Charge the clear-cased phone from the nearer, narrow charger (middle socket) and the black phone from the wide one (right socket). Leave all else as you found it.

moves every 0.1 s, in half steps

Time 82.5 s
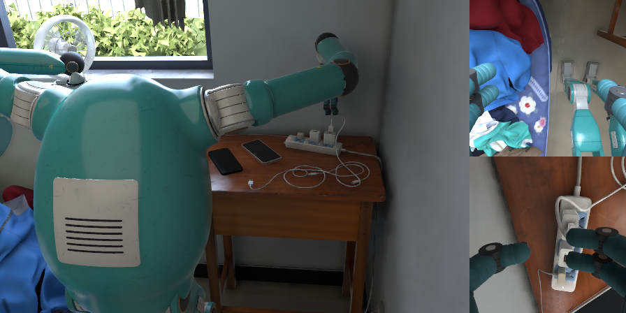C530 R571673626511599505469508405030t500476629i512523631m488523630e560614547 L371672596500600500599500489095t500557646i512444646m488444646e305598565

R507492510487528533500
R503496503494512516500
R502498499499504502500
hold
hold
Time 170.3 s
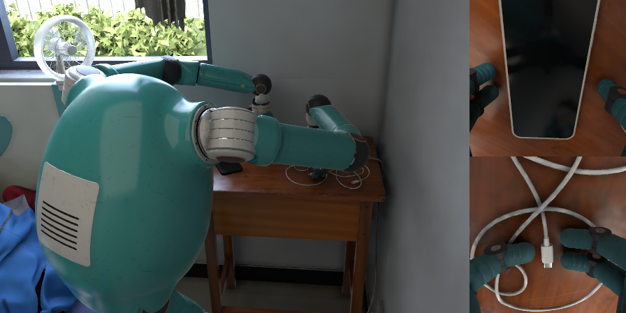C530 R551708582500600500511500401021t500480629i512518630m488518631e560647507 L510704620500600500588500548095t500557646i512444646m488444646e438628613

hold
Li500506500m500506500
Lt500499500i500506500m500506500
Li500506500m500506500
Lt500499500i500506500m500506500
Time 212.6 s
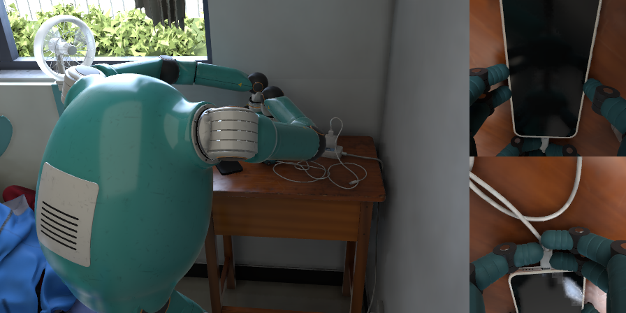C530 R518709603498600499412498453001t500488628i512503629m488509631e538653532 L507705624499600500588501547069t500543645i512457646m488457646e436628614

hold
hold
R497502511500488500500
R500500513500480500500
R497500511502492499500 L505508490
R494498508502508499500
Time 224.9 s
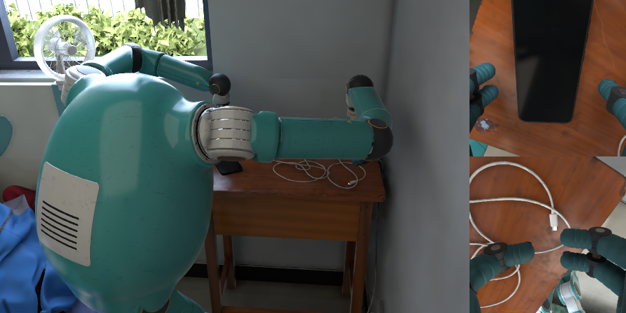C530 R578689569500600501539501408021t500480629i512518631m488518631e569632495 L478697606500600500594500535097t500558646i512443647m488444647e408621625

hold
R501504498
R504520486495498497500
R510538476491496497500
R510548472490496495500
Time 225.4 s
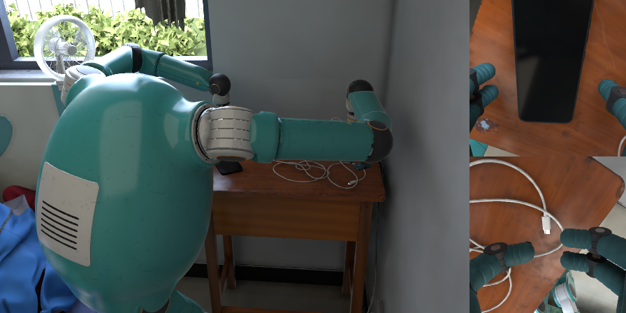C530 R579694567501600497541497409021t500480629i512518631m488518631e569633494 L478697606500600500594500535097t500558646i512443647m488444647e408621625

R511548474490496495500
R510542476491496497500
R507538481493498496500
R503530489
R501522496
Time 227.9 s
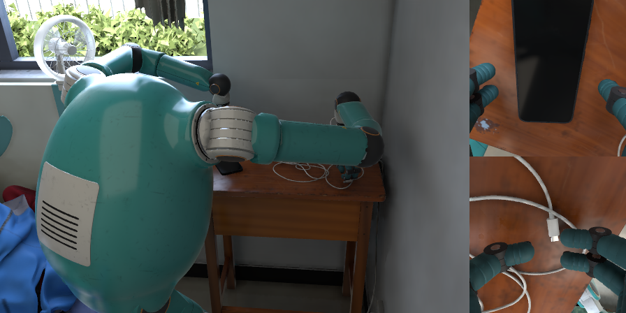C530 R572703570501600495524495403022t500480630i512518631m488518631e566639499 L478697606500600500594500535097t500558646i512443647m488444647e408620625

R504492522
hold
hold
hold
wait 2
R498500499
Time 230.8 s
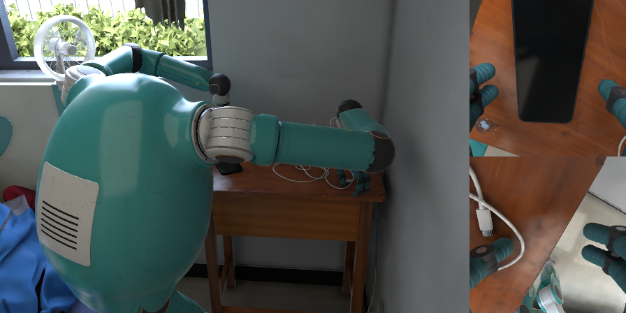C530 R574704555506599486539485409063t500459640i512540641m488540641e569637489 L478697606500600500594500535097t500558646i512443647m488444647e408621625

R515508493
R521506487t500499501
R525506486
R527506486
R528506483
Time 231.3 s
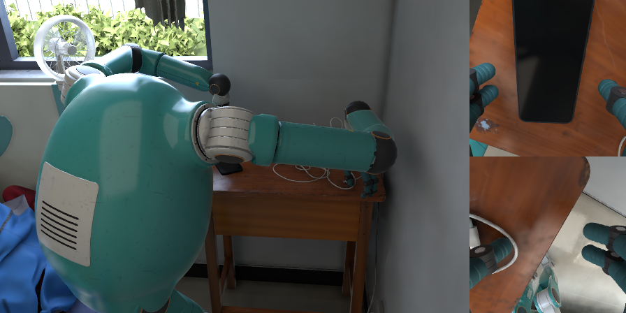C530 R580704552506599487539486409065t500458640i512540641m488540641e569636486 L478697606500600500594500535097t500558646i512443647m488444647e408621625

R528506483t500501501
R528506483
R528508483498500499500t500502501
R524506484
R510496493
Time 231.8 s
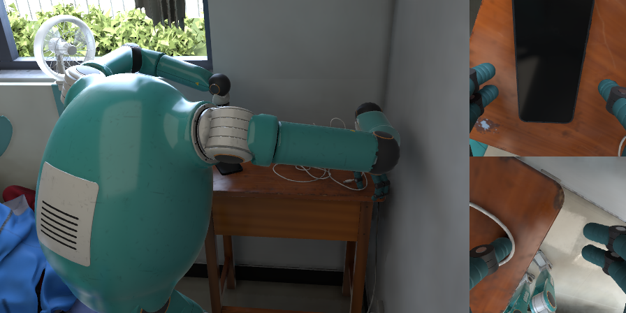C530 R586704549506599488540486409064t500458641i512540641m488540641e570634484 L478698605500600500594500535097t500558646i512443647m488444647e408621625

R495486506498502501500t500504498i500496495m500496495
R486480523504504501500t500509492i500488490m500488490
R484482536509504502500t500511489i500488491m500488491
R482486543510506505500i500490494m500490494
R481488548512506505500t500504496i500492498m500492498
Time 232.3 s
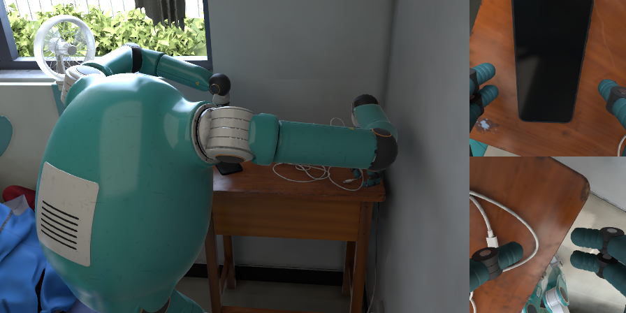C530 R582700557503600493536493407039t500471630i512526631m488526631e570634487 L478697606500600500594500535097t500558646i512443647m488444647e408620625

R483492547512506505500t500502498
R484494544512506505500t500503500i500495500m500495500
R488502537t500506500i500495500m500495500
R490512528504502501500
R490516524t500504500i500498500m500498500
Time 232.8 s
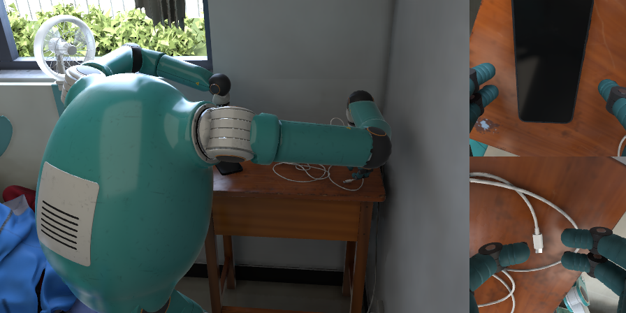C530 R578700567500600501533500405026t500476629i512519631m488519631e568636493 L478697606500600500594500535097t500558646i512443647m488444647e408621625

R494516521t500503500
R498510513t500503500
Rt500501499i500498499m500498499
Rt500502500i500499500m500499500
Ri500501500m500501500
R499502498i500501500m500501500 L498502501t500495500i500504500m500504500
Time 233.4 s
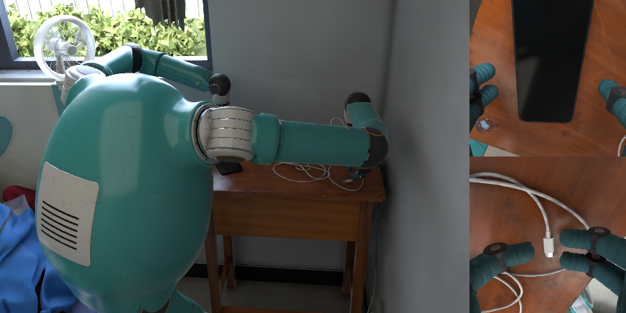C530 R578702570500600501533501405021t500480629i512518630m488518630e567638496 L478697606500600500594500535097t500558646i512443647m488444647e408621625

R498508499 L498510501i500503500m500503500
R498516499 L500518500t500487501i500509501m500509501
R498518499 L500522500t500499500i500502500m500502500
R498518499 L500522500t500492500i500508500m500508500
R497518497500498500500 L500522500500502500500t500504499i500499499m500498499
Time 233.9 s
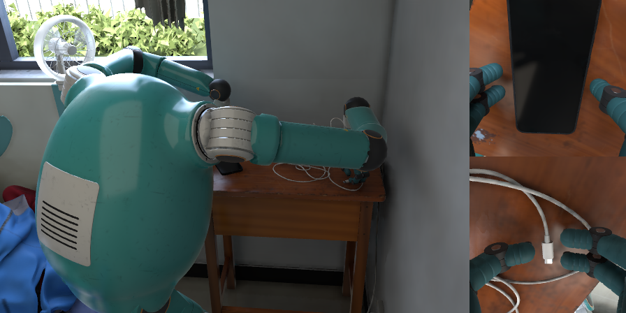C530 R577706570500600501533501405021t500480630i512518630m488519630e567639496 L478702606500600500594500535082t500550646i512450647m488450647e409623625

R497518497 L501520502t500499500i500504500m500504500
R498510499 L501514502t500502500i500501500m500501500
L500510500t500496500i500505500m500505500
Lt500488500i500511500m500511500
Lt500484499i500514500m500514500
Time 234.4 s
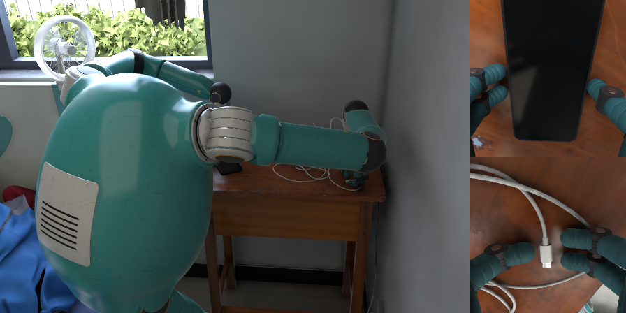C530 R576708569500600501533501406021t500480630i512518630m488519630e566640495 L478705606500600500594500534073t500545646i512455646m488455646e409625624

Lt500480498i500518499m500518499
Lt500473494i500524497m500523497
hold
R501500502 Lt500470493i500528496m500527496
Lt500470493
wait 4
R501500502
hold
hold
hold
Rt500505500i500495500m500495500
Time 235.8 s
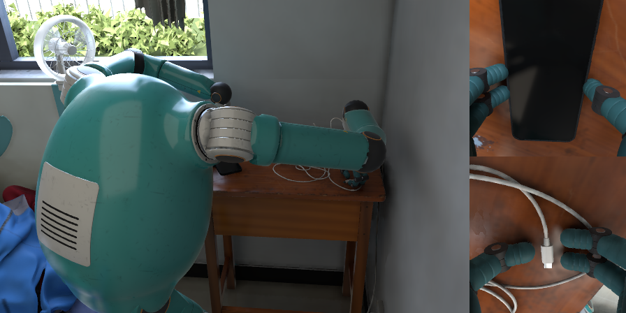C530 R577708570500600501533501406021t500480630i512518630m488519630e566640496 L478705606499600500594501534070t500543645i512456646m488456646e409625624

hold
Rm500495500
Rt500503500i500495500m500495500
Rt500503500i500495500m500495500
Rt500503500m500495500
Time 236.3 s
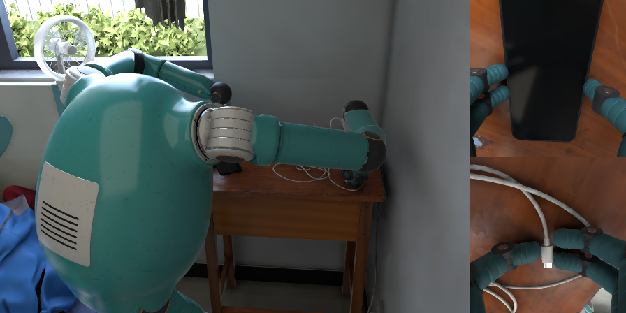C530 R577708570500600501533501406010t500486630i512512630m488512630e566640496 L478705606499600500594501534070t500543645i512456646m488456646e409625624

Rt500504500i500495500m500495500
Rt500499500i500495500m500501500
Ri500495500
Rt500502499i500500499m500498499
Rt500504498i500500499m500495499
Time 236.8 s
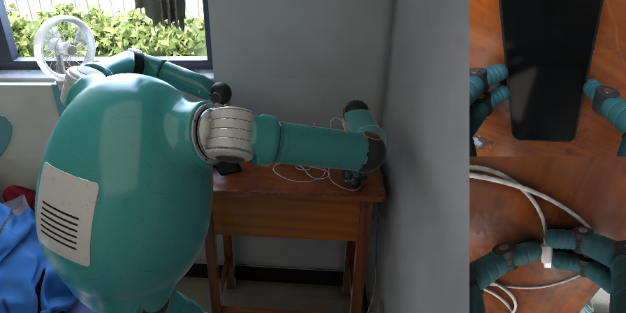C530 R577708570500600501533501406005t500486630i512506630m488511631e566640496 L478705606499600500594501534070t500543645i512456646m488456646e409625624

Rt500505498i500500499
Rm500496498
hold
Rt500504498i500498499m500495498
Rt500505498
hold
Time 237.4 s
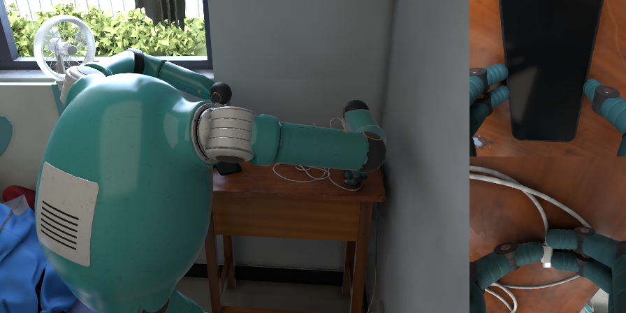C530 R577708570500600501533501406003t500488630i512506630m488510631e566640496 L478705606499600500594501534070t500543645i512456646m488456646e409625624

hold
R500496500
R500488500
R501484502
R501484502
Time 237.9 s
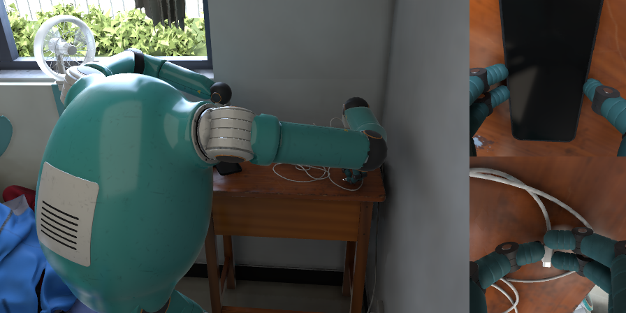C530 R576706570500600501533501406002t500489630i512505629m488510632e567639496 L478705606499600500594501534070t500543645i512456646m488456646e409625624

R502486499
R502486499
hold
hold
hold
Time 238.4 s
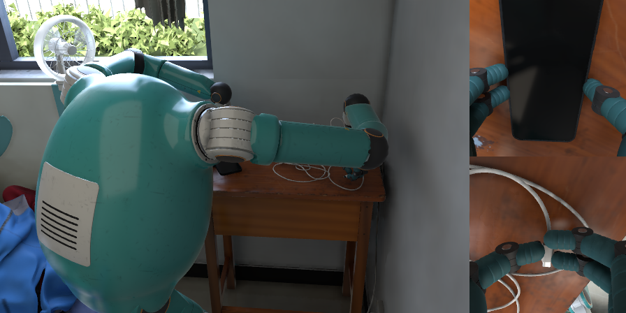C530 R577703570500600501533501406002t500489630i512505629m488510632e567638495 L478705606499600500594501534070t500543645i512456646m488456646e409625624

hold
hold
hold
R482486501500506500500
R463474501500512500500
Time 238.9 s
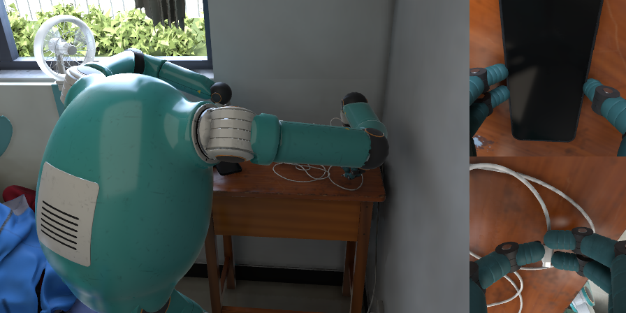C530 R574701570500600501530501405002t500489630i512505629m488510632e567638495 L478705606499600500594501534070t500542645i512456646m488456646e409625624

R454472499500514500500
R448476501499516502500
R436484503499520502500e497510503
R422492505500524500500e494518508
R415496503500526500500
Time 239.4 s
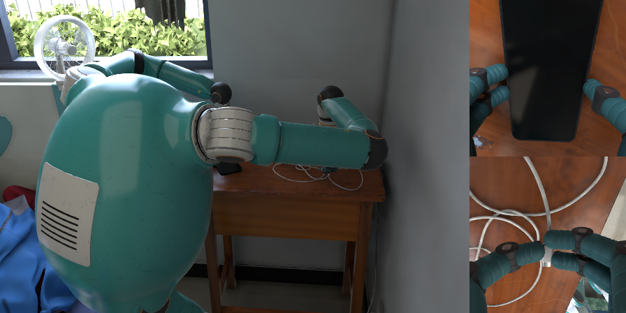C530 R556696570500600501512501401002t500489630i512505629m488510632e567639495 L478705606499600500594501534070t500542645i512456646m488456646e409625625

R415496503498526501500
R418496504498526501500
R418494504501526502500
R418496504501528502500
R416500507499534502500
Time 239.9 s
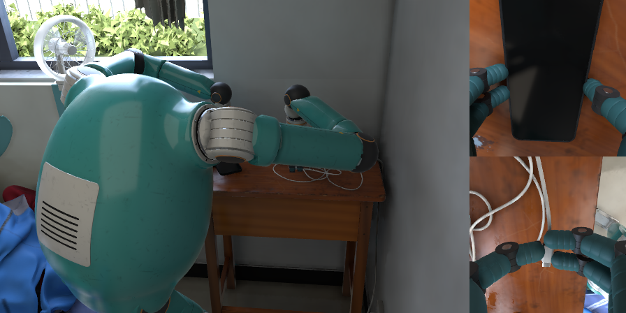C530 R532695571500600501485501401002t500489630i512505629m488510632e564644501 L478705606499600500594501534070t500542645i512456646m488456646e409625625

R417504508499542502500
R417508510497548505500e473520542
R418510512497550505500e473510544
R419510514499550504500
R418510512499552504500e467516543
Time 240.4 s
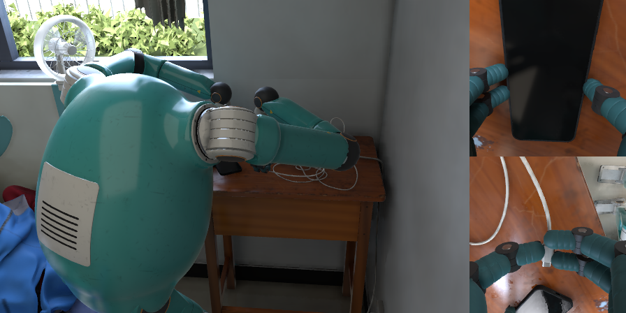C530 R512697574497600500447499415002t500489630i512505629m488510632e556649513 L478705606499600500594501534070t500542645i512456646m488456646e409625624

R418510512497552505500e468508545
R422510513497550505500e465514542
R430514511499544504500
R453516510499532502500
R474518510500522500500
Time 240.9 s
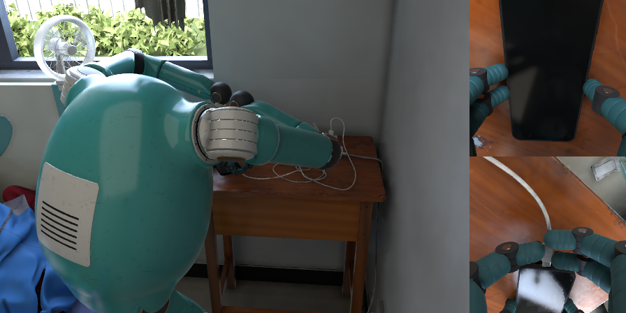C530 R492701577494600501416495446002t500489630i512505629m488510632e546654523 L478705606499600500594501534070t500542645i512456646m488456646e409625625

R484520509500516500500
R486520508501512502500
R488522510501512502500
R490520509500510500500
R494512506500506500500
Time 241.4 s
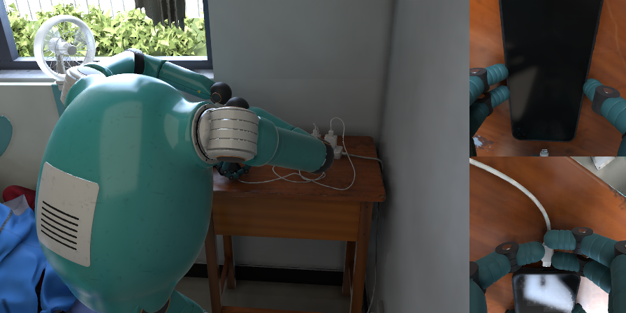C530 R488706579494600501411495456002t500489630i512505629m488510632e542658524 L478705606499600500594501534070t500542645i512456646m488456646e409625625

R499504502
hold
hold
R499502504499498496500
R498504507496496493500
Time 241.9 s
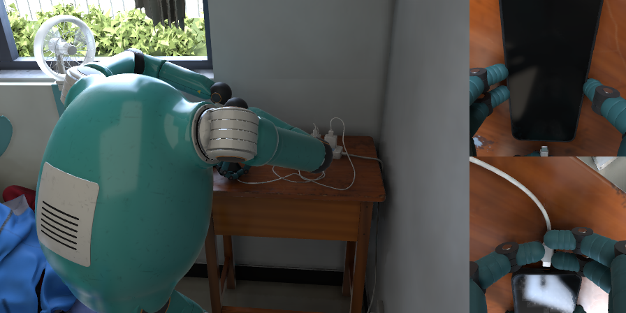C530 R488707580496600501410496456002t500489630i512505629m488510632e542658525 L478705606499600500594501534070t500542645i512456646m488456646e409625625

R496504507495494491500
R496502507496494493500
R497502505
R501502502499500498500
hold
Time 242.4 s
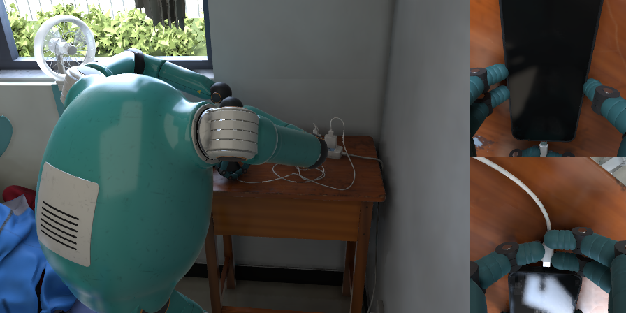C530 R487707581500600498412499453002t500489630i512505629m488510632e539657528 L478705606499600500594501534070t500542645i512456646m488456646e409625625

hold
R499500502501498504500
R499502504504498505500
hold
R501502502501500502500
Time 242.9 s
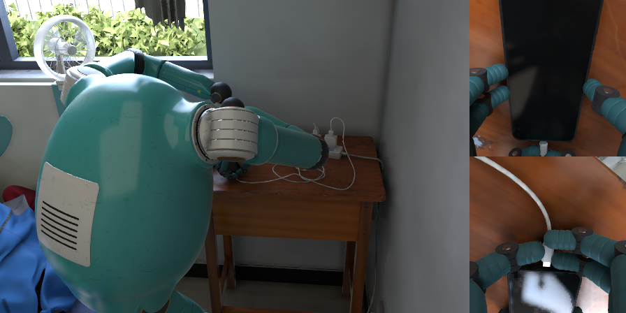C530 R487707581498600500412498452002t500489630i512505629m488510632e540657528 L478705606499600500594501534070t500542645i512456646m488456646e409625625

R499500502
R499500504
R499500504
R499500504
R499502504
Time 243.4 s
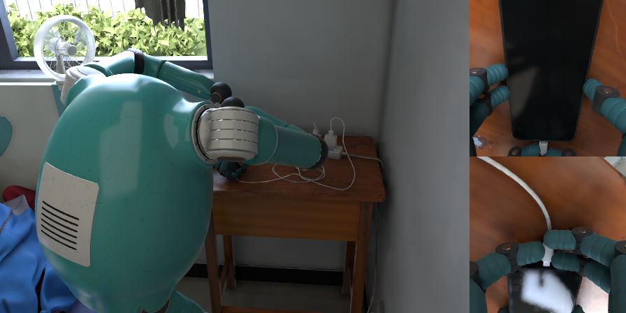C530 R487707582497600500412497452002t500489630i512505629m488510632e539657528 L478705606499600500594501534070t500542645i512456646m488456646e409625625

R499502504
hold
hold
R501498502
hold
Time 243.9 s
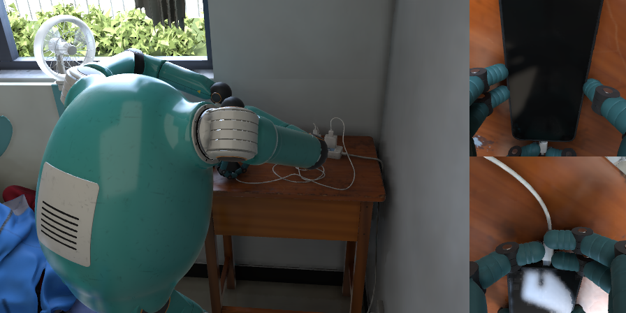C530 R487707582497600500412497452002t500489630i512505629m488510632e539657528 L478705606499600500594501535070t500542645i512456646m488456646e409625625

R499500502t500505497i500498499m500493496
R498502501
hold
hold
hold
Rt500502498m500496498
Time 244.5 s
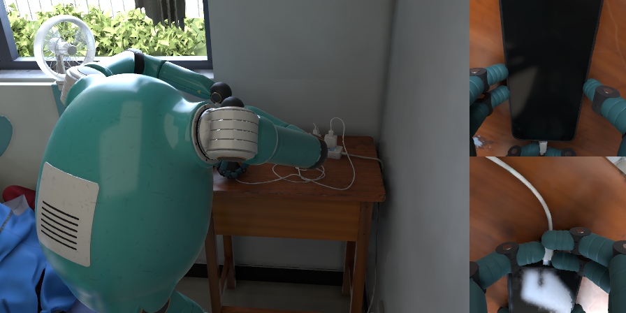C530 R487707582497600500412498452001t500489630i512503628m488510632e539657528 L478705606499600500594501534070t500542645i512456646m488456646e409625625

Rt500501500m500499500
Rt500498500i500502500m500502500
Rt500497500i500503500m500503500
Rt500495500i500505500m500505500
Rt500492500i500511501m500508500
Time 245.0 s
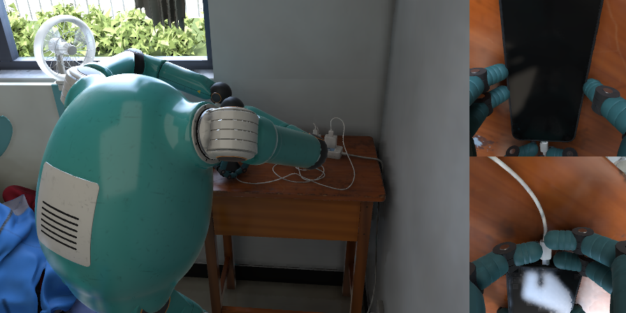C530 R487707582497600500412497452006t500486630i512506628m488513632e539657528 L478705606499600500594501534070t500542645i512456646m488456646e409625625

Ri500511502m500506499
Rt500497500i500509502
Rt500499499i500505501
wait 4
Ri500501500
hold
hold
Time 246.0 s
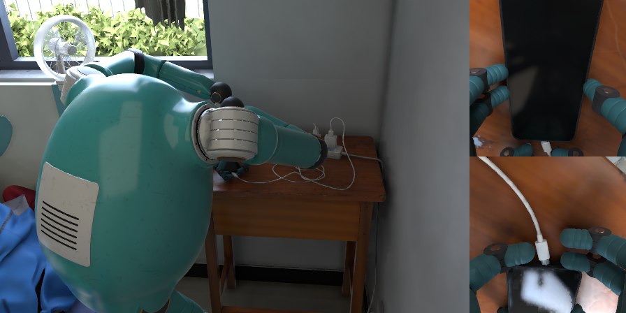C530 R487707582497600500412497452021t500480629i512518630m488519631e539657528 L478705606499600500594501534070t500542645i512456646m488456646e409625625

R502502499500502500500
R503502495500508500500
R504502493499512498500
R504502493501512498500
R502502493502510499500
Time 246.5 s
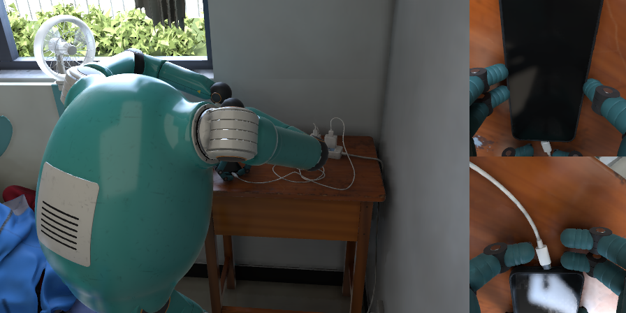C530 R487708581498600500409499459022t500480629i512519630m488519631e539658527 L478705606499600500594501534070t500542645i512456646m488456646e409625625

R501502498
hold
hold
hold
R500504500
R501506502
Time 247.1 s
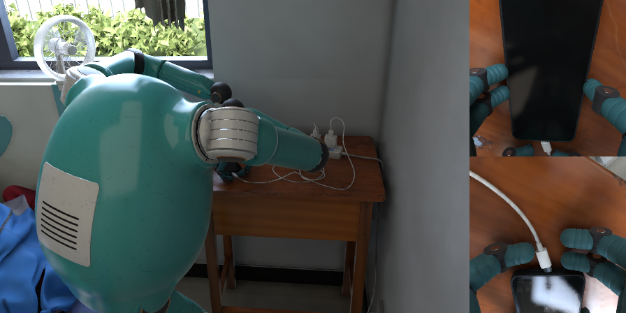C530 R487708581498600501408499461022t500480629i512519630m488519631e540659526 L478705606499600500594501534070t500542645i512456646m488456646e409625625

R501506502
hold
hold
Rt500505500i500495500m500495499
hold
Rm500495500
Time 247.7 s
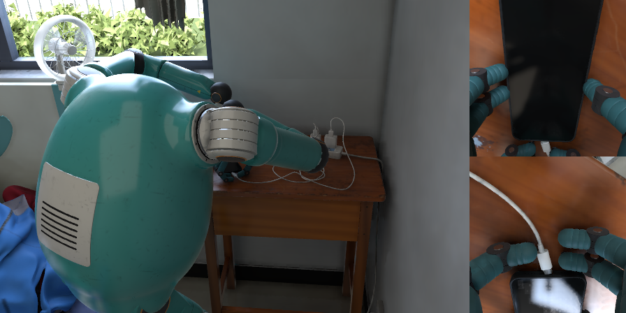C530 R487709581498600501408499461015t500483629i512516630m488516630e539659526 L478705606499600500594501534070t500542645i512456646m488456646e409625625

Rt500503500i500495500m500495500
Ri500495500m500495500
Rt500503500i500495500m500495500
Rt500501500i500495500m500495500
Rt500498500i500495500m500501500
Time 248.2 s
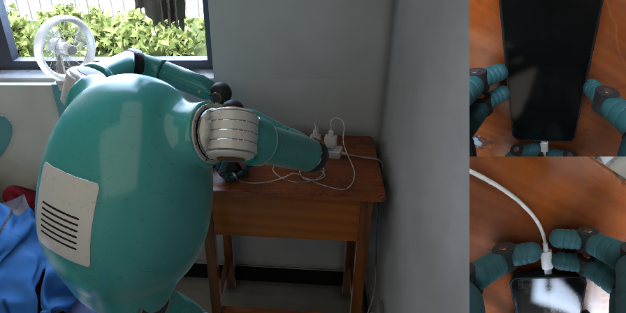C530 R487709581498600501408499461006t500486629i512509630m488510631e539659526 L478705606499600500594501534070t500542645i512456646m488456646e409625625

Ri500495500
Rt500502499i500500499m500498499
Rt500505499i500500499m500496499
Rt500506498i500500499m500494498
Ri500499499
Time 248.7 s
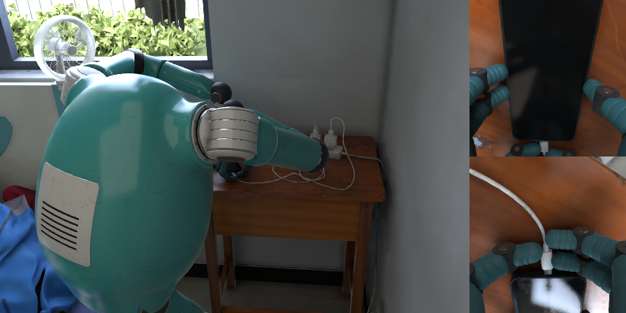C530 R487709581498600501408499461004t500487629i512506630m488510631e539659526 L478705606499600500594501534070t500543645i512456646m488456646e409625625

Ri500498499
Rt500504498
Rt500508496i500495498m500491496
R499500502498498501500t500513492i500491495m500487493
R499498504t500516489i500489493m500485491 L502508499
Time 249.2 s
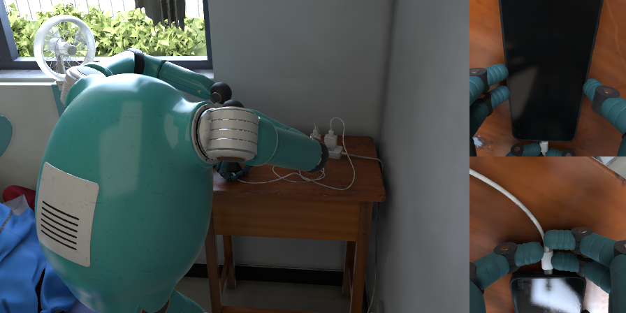C530 R487709581498600500408498460002t500488629i512504629m488510631e539659527 L478705606499600500594501534070t500542645i512456646m488456646e409625625

R497498505500500500500t500516489m500484491 L501508498
R497500505500504500500t500517489i500490494
R495500506500506500500m500483491 L503508495
R496500507
R497502509502498499500t500517488i500489493m500482490
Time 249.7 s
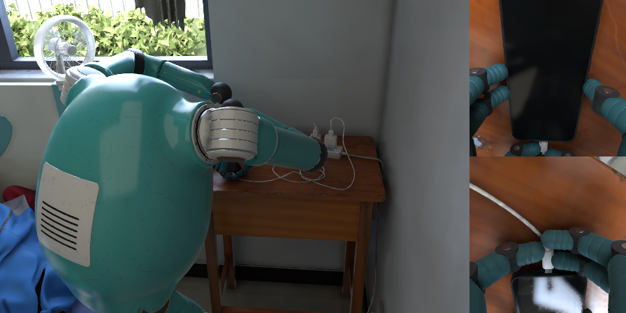C530 R487709581499600500407498463001t500489630i512503629m488510631e539659527 L478705606499600500594501535070t500542645i512456646m488456646e410625625

R497502509502494499500 L505508494
R497500509501490502500
hold
R496498507501502502500
R494498508500510500500
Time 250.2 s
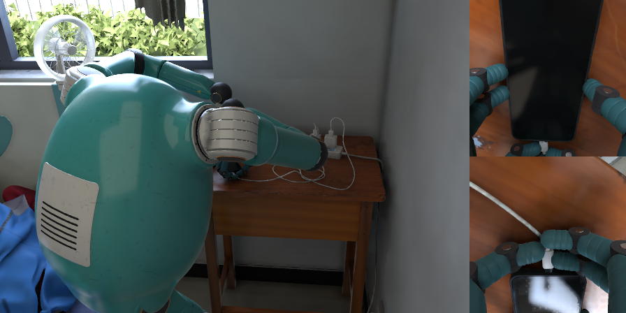C530 R487709581498600500409498459001t500489630i512503630m488510632e539658527 L478705606499600500594501535070t500542645i512456646m488456646e410625625

R492500507502514499500
R494502506
R496504507501496502500
R497504509501486502500
R498502509500484500500
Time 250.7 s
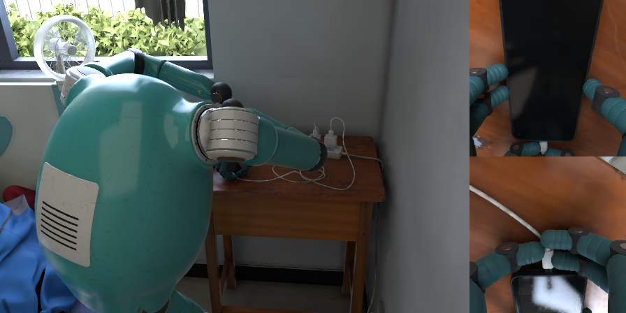C530 R487709581499600500408499461001t500489630i512503630m488510632e539658527 L478705606499600500594501535070t500542645i512456646m488456646e410625625

R498500509
R494498508501504502500
R492498507501512502500
R492500507501514502500
R492502509
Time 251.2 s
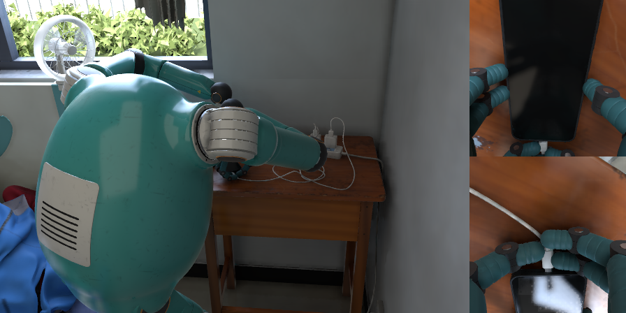C530 R487708581498600499407498464001t500489630i512503630m488510632e538659527 L478705606499600500594501535070t500542645i512456646m488456646e410625625

R495504510502496499500
R497504509502490499500
R497502509
L504508493
hold
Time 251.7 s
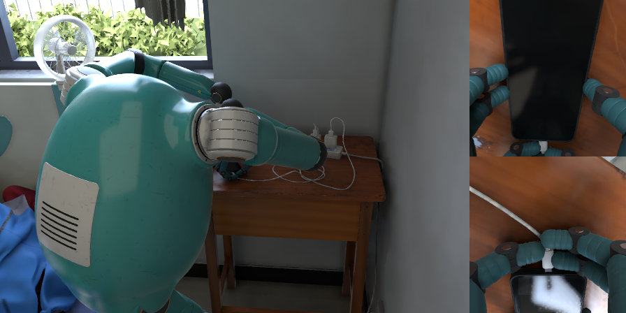C530 R487709582499600500408499461001t500489630i512503630m488510632e539658528 L478705606499600500594501535070t500542645i512456646m488456646e410625625

hold
R497502509501496502500
R497500509501492502500
R495500510500498500500
R493500511500506500500 L503508491
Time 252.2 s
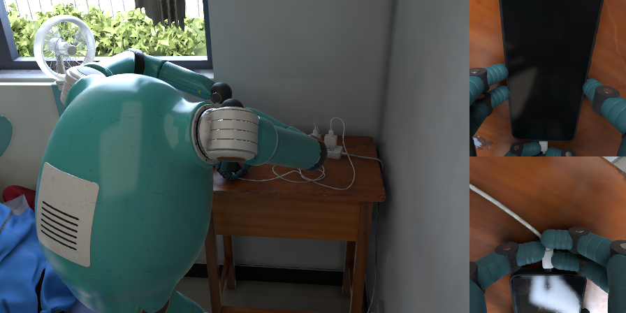C530 R487709582499600499408499460001t500489630i512503630m488510632e539658528 L478705606499600500594501535070t500542645i512456646m488456646e410625625

R490500509501516502500
R490502507502520501500
R493504511502504501500 L505508490
R497504511501484502500
R500502513501474502500
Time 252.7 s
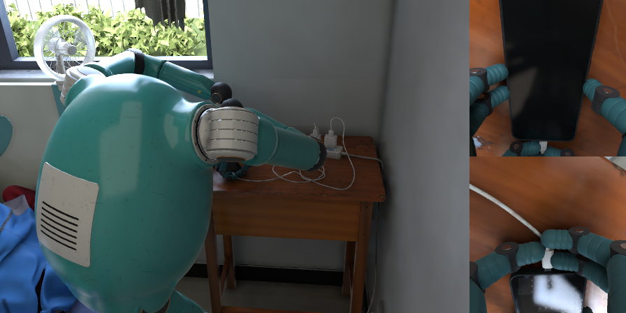C530 R487709582498600500408499461000t500489630i512503630m488509631e538658528 L478705606499600500594501535070t500542645i512456646m488456646e410625624

R500500513500476500500
R497498511500494500500
R492498509502514501500
R490500507502526501500
R488502508501524502500
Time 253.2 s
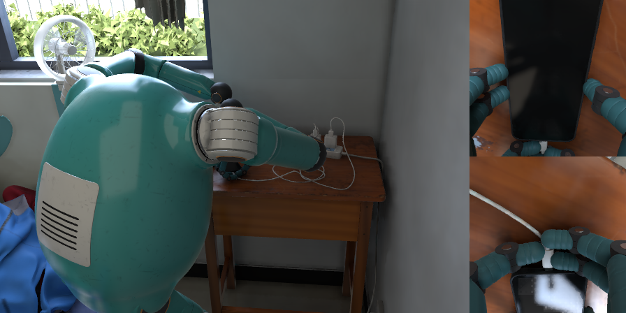C530 R487709582499600500406499466001t500489630i512503630m488510631e538658528 L478705606499600500594501535070t500542645i512456646m488456646e410625625

R493504511501504502500
R497504511501484502500
R500502513501474502500
R500500513501476502500
R497498511502494499500
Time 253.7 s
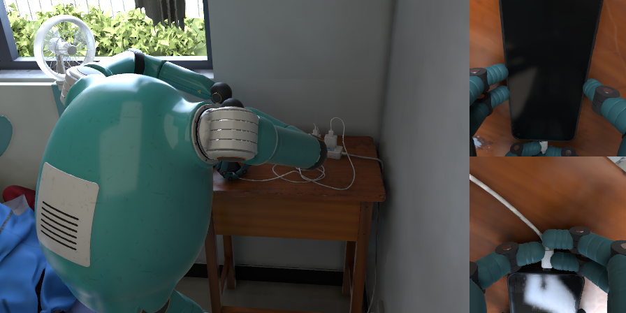C530 R487709582498600499411498454001t500489630i512504630m488509631e539657528 L478705606499600500594501535070t500542645i512456646m488456646e410625624

R493498511502516499500
R490498507501526502500
R490500507501524502500
R493504511501504502500
R499504511501482502500
